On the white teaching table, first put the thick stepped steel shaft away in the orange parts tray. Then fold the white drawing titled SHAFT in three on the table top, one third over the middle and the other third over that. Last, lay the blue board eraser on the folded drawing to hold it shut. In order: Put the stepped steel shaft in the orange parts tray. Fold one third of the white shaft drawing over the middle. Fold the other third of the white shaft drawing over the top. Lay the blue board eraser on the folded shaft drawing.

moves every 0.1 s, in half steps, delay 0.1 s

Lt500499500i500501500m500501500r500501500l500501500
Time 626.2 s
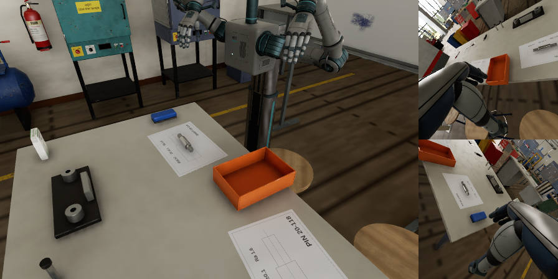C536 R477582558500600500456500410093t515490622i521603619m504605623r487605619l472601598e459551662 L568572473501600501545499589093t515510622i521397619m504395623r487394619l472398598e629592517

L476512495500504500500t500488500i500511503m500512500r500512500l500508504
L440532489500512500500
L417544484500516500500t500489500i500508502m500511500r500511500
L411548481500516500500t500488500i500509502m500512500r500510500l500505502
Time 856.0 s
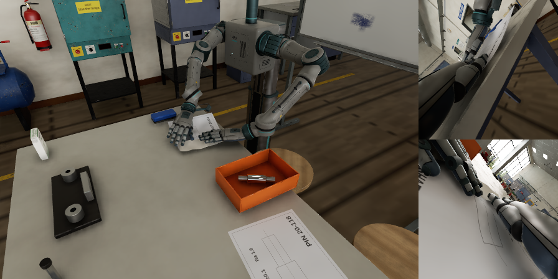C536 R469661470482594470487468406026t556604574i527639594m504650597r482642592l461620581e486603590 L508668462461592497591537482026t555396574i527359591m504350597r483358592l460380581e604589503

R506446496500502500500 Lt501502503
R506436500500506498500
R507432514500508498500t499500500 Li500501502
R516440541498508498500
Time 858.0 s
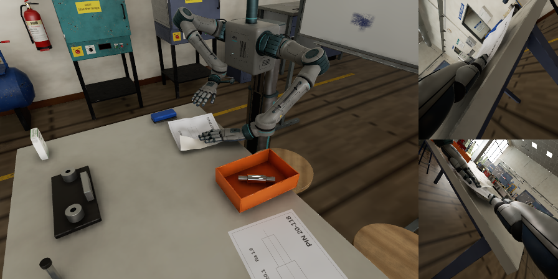C536 R494656531481593468462462415027t555604575i527640592m504650597r482642592l461620581e462567616 L508668462461592497591537482026t555396574i526360592m504350597r483358592l460380581e604589503

R502546492496500498500e503530480 Li500503503
R502524496e505514488 Li500503503
R500506498e500504498 Lt504503503i500503503
Lt505503503i500503504
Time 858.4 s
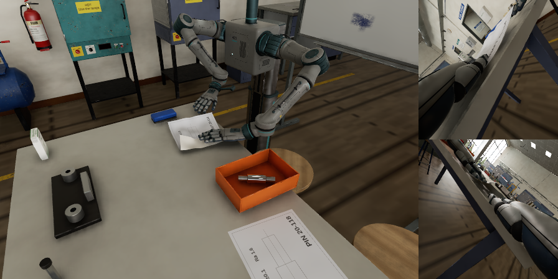C536 R495664530482592466462461416027t555604575i527640592m504650597r482642592l461620581e462574612 L508668462461592497591538482026t555397574i527361592m504350597r483358592l460380581e604589503

Lt504503503
Lt500502503
Li499502503
Li500501503
Li500501502
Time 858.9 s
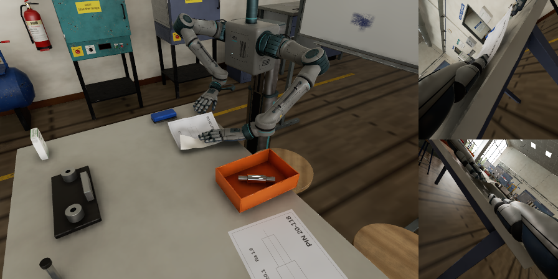C536 R495664530482592466462461416027t555604575i527640592m504650597r482642592l461620581e462574612 L508668462461592497591538482026t556396575i527361593m504350597r482358592l460380581e604589503

Lt500501502i500501501
Lt500501502
Li500500499
Lt501502502
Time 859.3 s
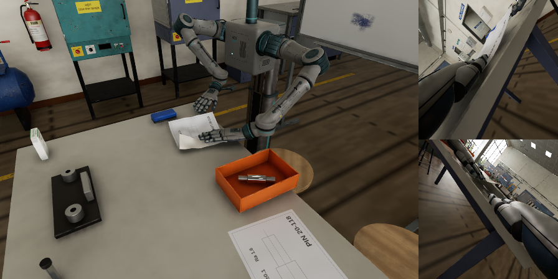C536 R495664530482592466462461416027t555604575i527640592m504650597r482642592l461620581e462574612 L508668462461592497591538482026t554396575i527360593m504350597r483358592l460380581e604589503

hold
Li500501501
Lt500502503
Lt501502503
hold
R495502486500502500500 L504508492
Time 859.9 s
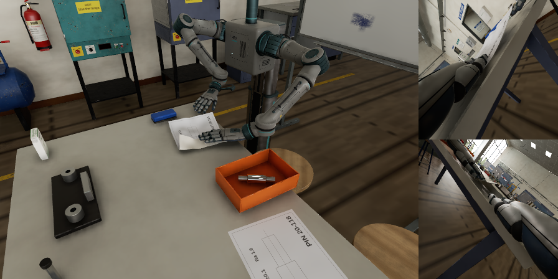C536 R495664530482592466462461416027t555604575i527640592m504650597r482642592l461620581e462574612 L508668462461592497591537482026t554396574i527360592m504350597r483358592l460380581e604589503

R490504463500506500500 L511508481
R486506451498510500500 L515510471t500502503i500502502
R487506447498510500500 L518510465
R485504449498510502500 L520510465t499502503
